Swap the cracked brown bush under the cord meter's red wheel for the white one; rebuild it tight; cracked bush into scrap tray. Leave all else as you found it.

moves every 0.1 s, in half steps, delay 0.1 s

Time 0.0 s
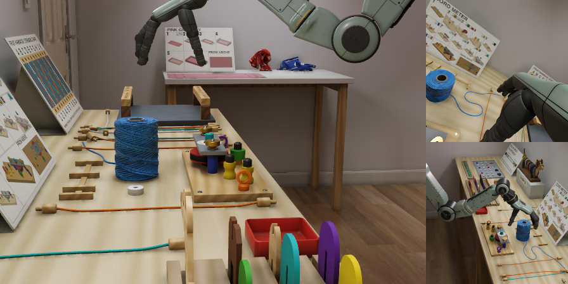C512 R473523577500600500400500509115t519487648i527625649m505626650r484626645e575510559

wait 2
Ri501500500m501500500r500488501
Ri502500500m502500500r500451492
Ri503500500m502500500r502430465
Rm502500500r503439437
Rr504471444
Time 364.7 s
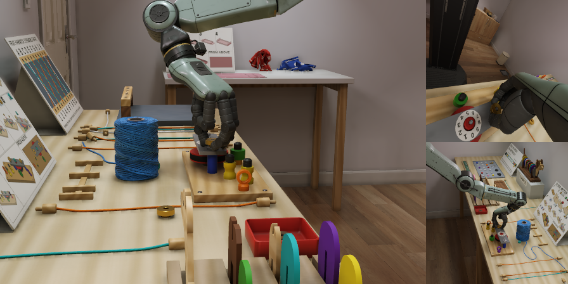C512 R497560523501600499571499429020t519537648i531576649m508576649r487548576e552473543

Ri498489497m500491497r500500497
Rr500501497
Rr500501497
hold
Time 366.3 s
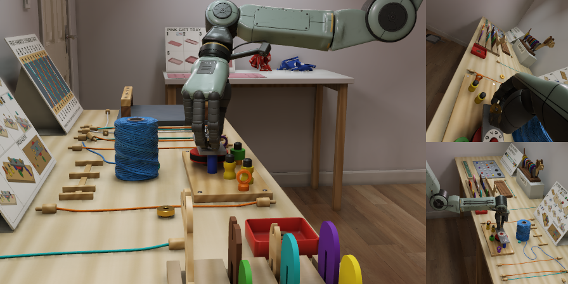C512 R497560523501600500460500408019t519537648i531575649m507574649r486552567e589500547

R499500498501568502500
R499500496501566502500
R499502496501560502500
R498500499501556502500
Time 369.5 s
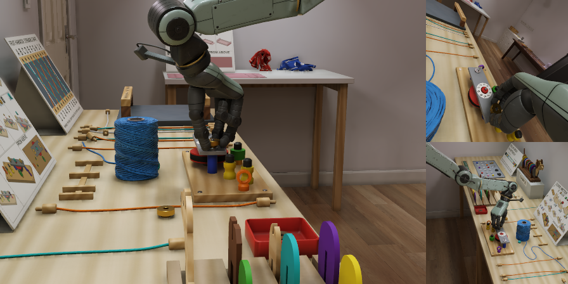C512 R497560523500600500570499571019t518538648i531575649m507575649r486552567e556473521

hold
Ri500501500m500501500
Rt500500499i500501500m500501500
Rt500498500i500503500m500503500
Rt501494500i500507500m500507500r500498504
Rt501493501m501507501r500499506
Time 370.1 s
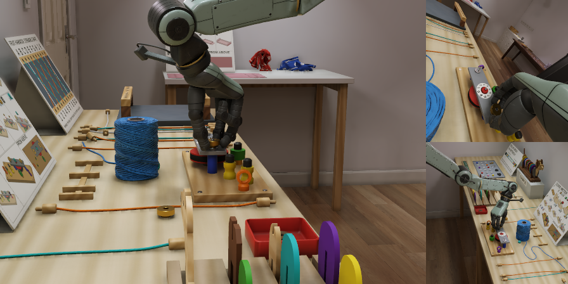C512 R497560523501600500570499571026t518534648i531578649m507578649r486552567e556474522

Rt501495501m501504501r501499506
R500500500500498500500r501499507
R500500500500488500500t501500500r500499506
R500500500500474500500r500498505
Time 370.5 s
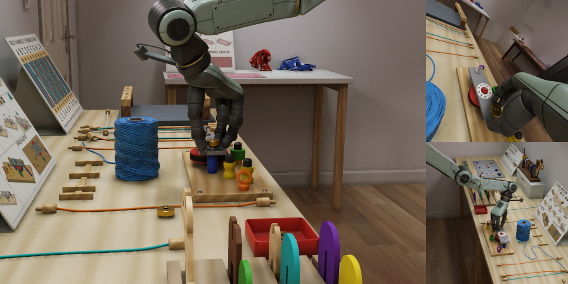C512 R497560523501600500569499572037t519528649i531584649m508584650r487550575e556474522

R500500500500456500500r500499503
R499500498500442500500
R501500498501432502500
R502502499501426502500
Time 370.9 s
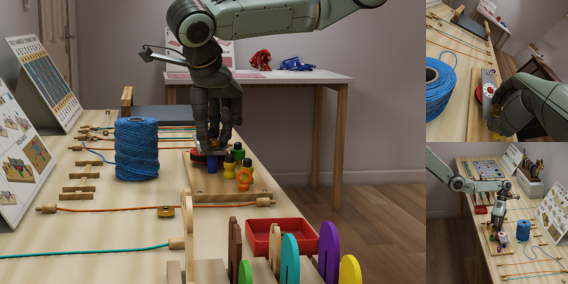C512 R497560523501600500538500592036t520528649i531584649m508584650r487549579e566483522

R502502499500424500500
R500500500501420502500
R500502500501418502500
R502502499501418502500
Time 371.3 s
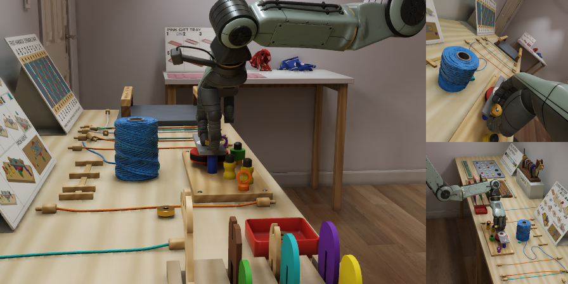C512 R497560523501600500479500598036t520528649i531584649m508583650r487549579e584496526

R500500500501420502500
R500500500499424502500
R500502500499428502500
R501500502499434502500
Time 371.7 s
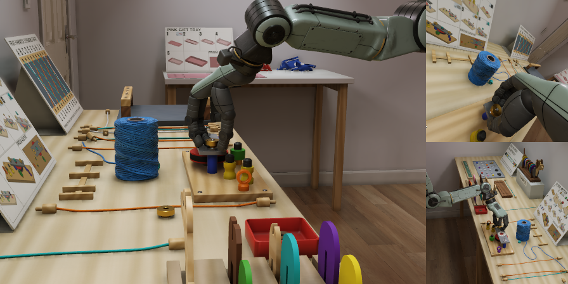C512 R497560523501600501427500568036t520528649i531584649m508583650r487549579e601504534

R500500500498436501500
R500500500498440501500
R500500500499444502500
R498500501499446502500
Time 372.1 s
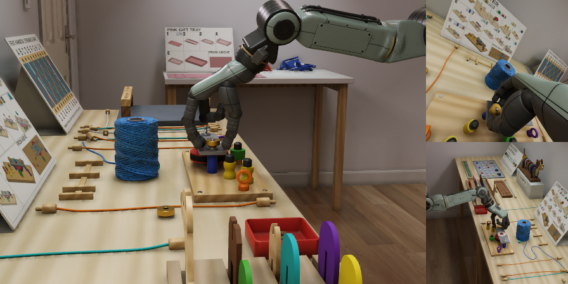C512 R497560523501600501405500532036t520528649i531584649m508583650r487549579e610506539

R498500501498446501500
R498500501498448501500
R498500501498448501500
R498500501498448501500
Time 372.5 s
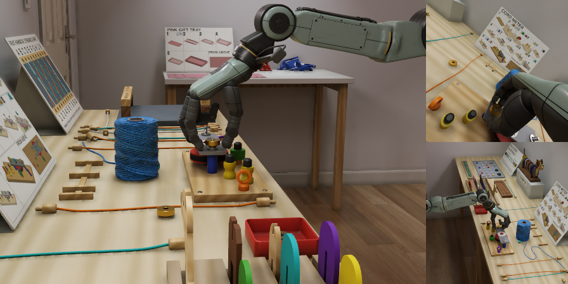C512 R497560523500600501401500485036t520528649i531584649m508583650r487549579e612507542

R498500501498448501500
R501500502500444500500
R501500502499442498500
R498500501499442498500
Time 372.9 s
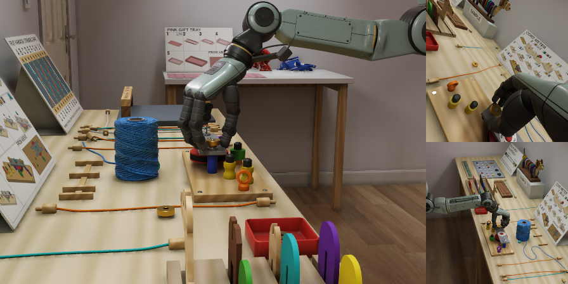C512 R497560523499600501416500446036t520528649i531584649m508583650r487549579e607506544

R498500501499438498500
R500500500499432498500
R500500500498428499500
R500500500499424498500
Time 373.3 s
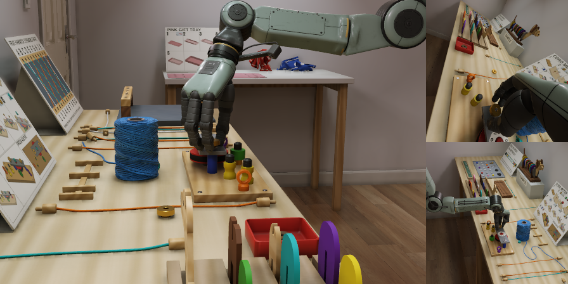C512 R497560523499600500453500412036t520529649i531584649m508583650r487549579e595502546

R501500502499422498500
R500500500499420498500t499500500
R500500500501420498500
R502500499501420498500
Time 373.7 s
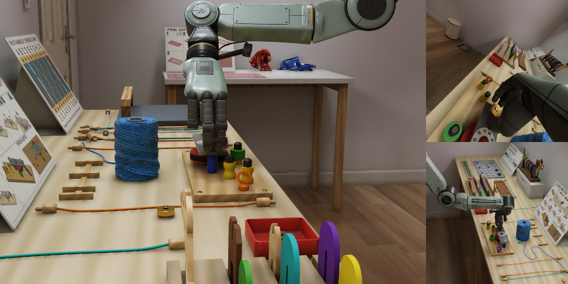C512 R497560523499600499511500401036t520529648i531584649m508583650r487549579e576493548

R502500499499426498500
R500500500501434498500
R500500500501448498500
R500500500501462498500
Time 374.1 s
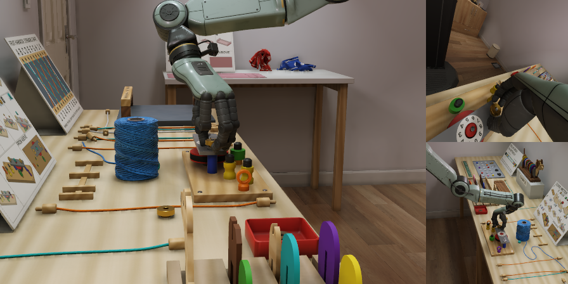C512 R497560523499600499557500418036t520529648i531584649m508583650r487549579e558480545

R500500500502478499500
hold
Rt499499501
hold
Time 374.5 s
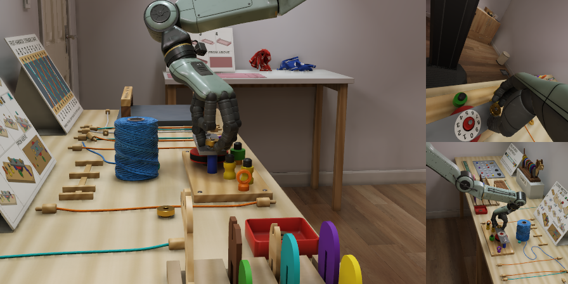C512 R497560523500600499571500430036t519529648i531584649m508583650r487549579e553474543

Rt500500501m500499500
Rt500504500i500497501m500496500
Rt500507499i500494500m500492500
Rt500507499i500490500m500495500
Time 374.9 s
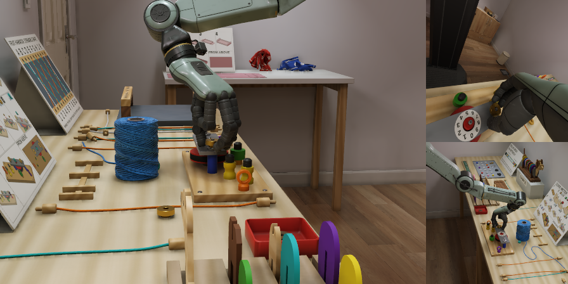C512 R497560523500600499571500430035t519529649i531584650m508582650r487549579e552474543

Rt500506500i500494500m500495500
Rt500504500i500495500m500496500
Rt501507498i499498499m500497499r500500499
Rt502516495i498493498m500494497r500500497
Rt502521493i498491497m499491496r500500496
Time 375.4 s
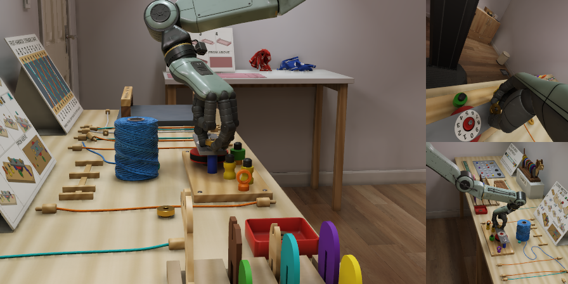C512 R497560523500600500571500430022t519535649i531576650m508575650r487549579e553474543

Rt502516495i499493497m499494497
R502500499500510500500t502517495i499491497m500492497r500500497
R502500499500524500500r500500497
R502500499500538500500t503518495i498490498r500500497
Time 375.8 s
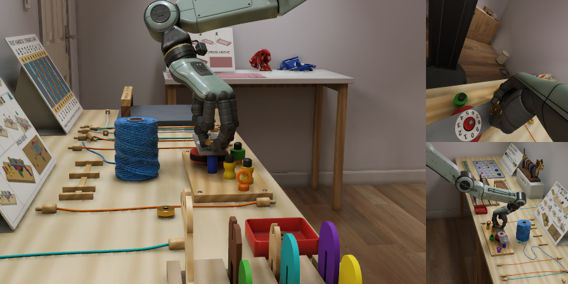C512 R497560523500600500569500427019t519537648i531576649m508574649r487549575e553475543

R502500499500550500500t503521494i498490497m499491497r500501497
R502500499498562501500t504523492i498488496m499490496r500501497
R502500499498570501500t504525492r500501497
R502500499500576500500m500490496r500501497
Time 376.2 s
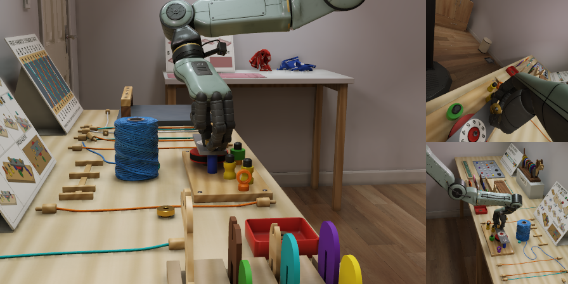C512 R497560523500600500538500407019t518537648i531575650m508574649r487550571e565485547

R502500499500582500500
R502502499499584502500
R502502499499582502500r500501499
R501500498500580500500
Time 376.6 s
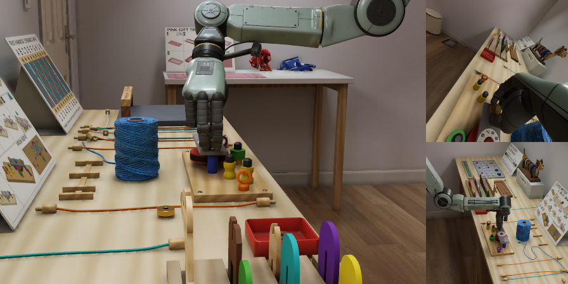C512 R497560523500600500477500403019t518537648i532575649m508574649r487550568e584498548

R501500498500574500500
R501500498501568502500
R501500498501564502500
R499500498501560502500
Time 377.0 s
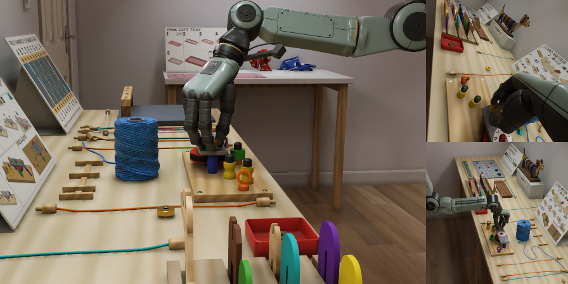C512 R497560523500600500428500430018t518537648i532575649m508574649r487551568e601504545

R499500498501556502500
R499500498501554502500
R499500498501554502500
R499500498501554502500
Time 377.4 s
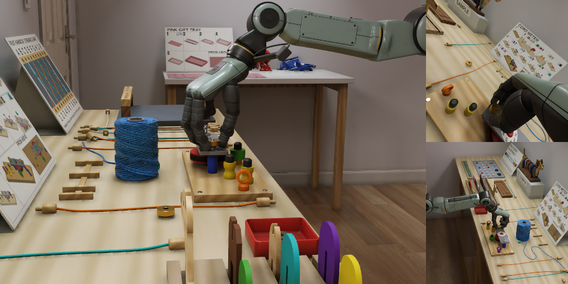C512 R497560524500600500405500468018t518537648i532575649m508574649r487551568e610506543

R498502499500554500500
R498502499500554500500
R498502499502554501500t505524492
R498502499502556499500
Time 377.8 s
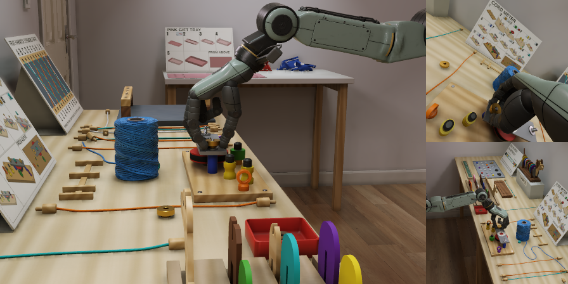C512 R497560524500600500400500509018t518537648i532575649m508574649r487551568e612507541

R498502499500558500500
R498502499502558499500
R497502497502564499500
R498502499502570499500
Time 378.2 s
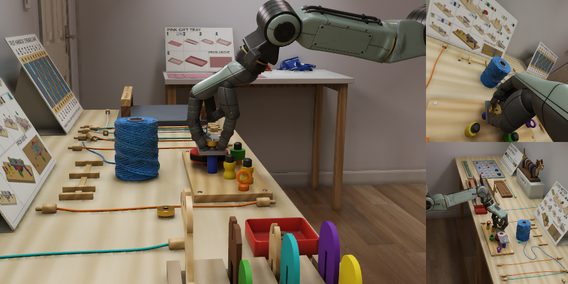C512 R497560524500600500411500545018t519537648i532575649m508574649r487551568e608506538

R498502499502572499500
R498502499502578499500
R498502499500582500500
R498502499499584498500
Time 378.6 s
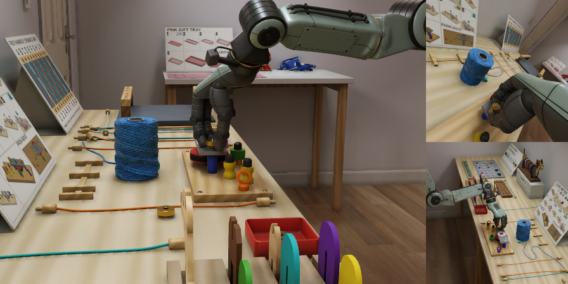C512 R498560523500600500453500589018t519537648i532575649m508574649r487551568e595501531

R498502501501584498500
R496502501501578498500
R498502501499572498500
R498502501499564498500
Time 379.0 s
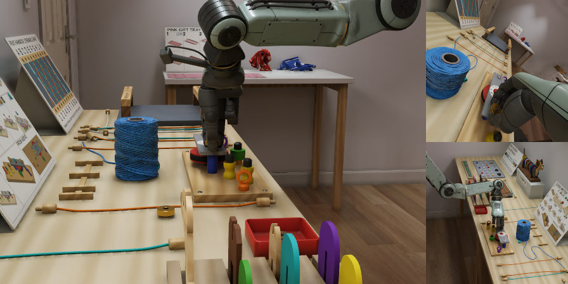C512 R498560523500600500514500599018t519537648i532575649m508574649r487551568e577491523

R498502501499556498500
R499502502499546498500
R499502502499538498500
R499502502499532498500t506524491i497488496
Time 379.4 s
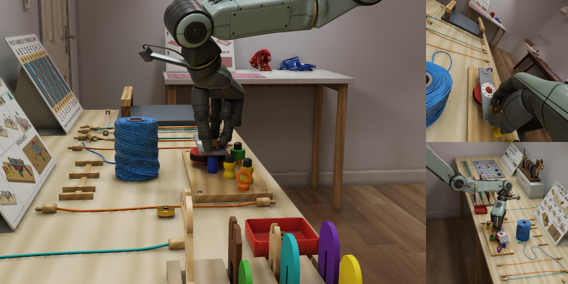C512 R497560523500600500554500584018t518537648i532575649m508574649r487551568e563480521

R499500502499528498500
R501500502500520500500
hold
Rt510525492
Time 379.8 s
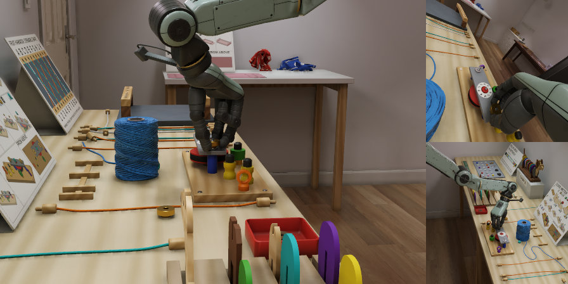C512 R497560523501600500570499572019t516537648i532575649m508574649r487551568e556474521

hold
Rt510524493i497489497
Rt505512497i498495498m500496498
Rt499500500i501500500m500500501
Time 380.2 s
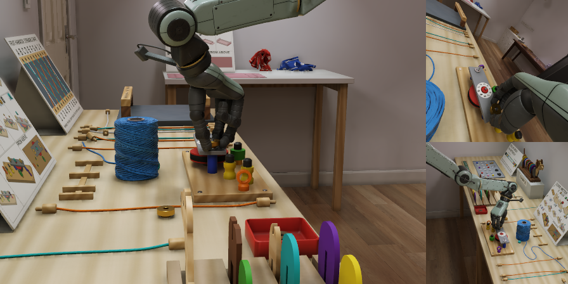C512 R497560523501600500570499571019t516536648i532575649m508574649r487551568e556474522

Rt500499500i500501500m500501500
Ri500501500
Rt500500499m500501500
Rt500499500i500502500m500502500
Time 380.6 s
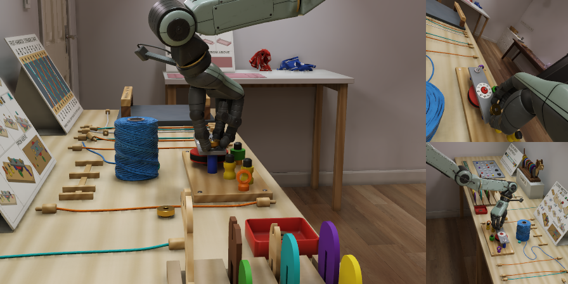C512 R498560523501600500570499571022t516534648i532576649m508575649r487551568e556474522

Rt500495500i500506500m500507500r500499501
Rt502493500i500509500m500510500r500498506
Rt503495500i499510500r500497508
Rt503498500i499504500m500503500r500498508
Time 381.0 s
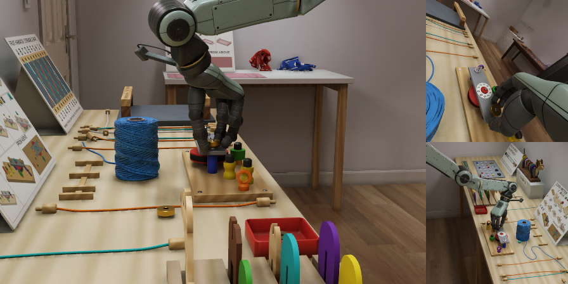C512 R497560523501600500571499571035t517529648i532583649m508583649r487550571e556474522

R500500500500492500500i499500501r500499506
R500500500500480500500i500497501r500500504
R499502498498464501500
R500504500498450501500i500498500
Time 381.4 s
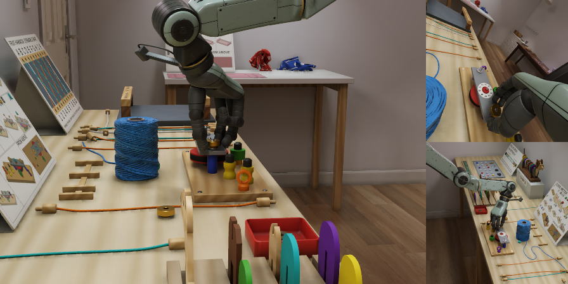C512 R497560523501600500562499578038t519528648i531585650m508584649r487548579e558476521

R500504500500438500500i500498500
R500504500500428500500
R499504498501422502500
R500504500501420502500
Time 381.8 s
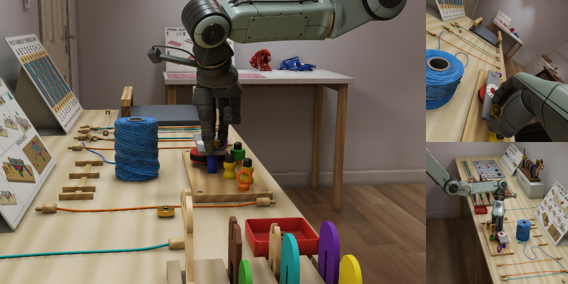C512 R497560523501600500518500598037t519528648i531583650m508584649r487548579e572488523

R500504500500418500500
R500504500498418501500
R500504500499418502500i500501500
R502504499499420502500
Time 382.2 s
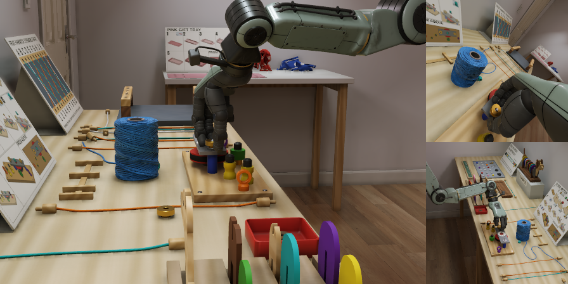C512 R497560523501600501457500590036t519528648i531582650m508584649r487548579e591499529

R502504499500426500500
R500504500500432500500
R499504498498434501500
R499504498498438501500
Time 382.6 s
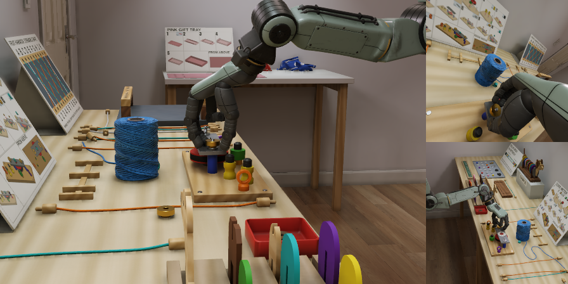C512 R497560523501600501416500554037t519528648i530583650m508584649r487548579e605505536

R500502500499442502500i501501500
R500502500498444501500
R500502500498446501500m500500501
R500500500498446501500
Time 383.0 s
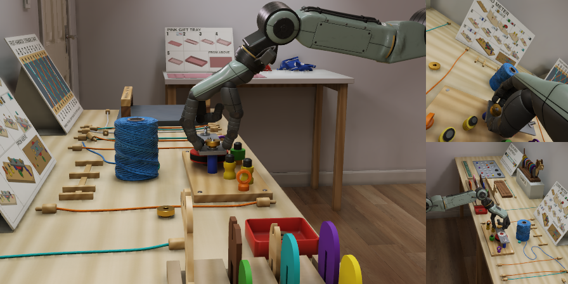C512 R497560523500600501401500511037t519528648i531584650m508583649r487548579e611506540

R500500500498450501500i499500500
R498502501498460501500
R498502501498472501500m501502501
Ri500499500
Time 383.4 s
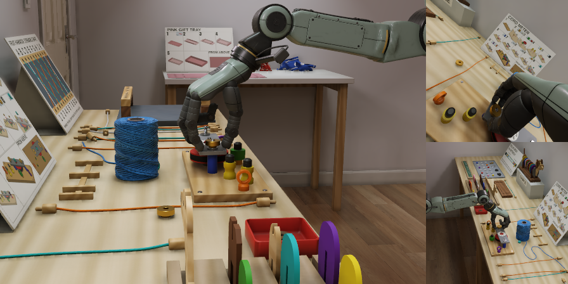C512 R497560523499600501403499477036t519528648i530584650m508582649r487548579e611506542

hold
hold
Rt500502500m500498500
Rt500505500m500494500
Rt500508500m500490500
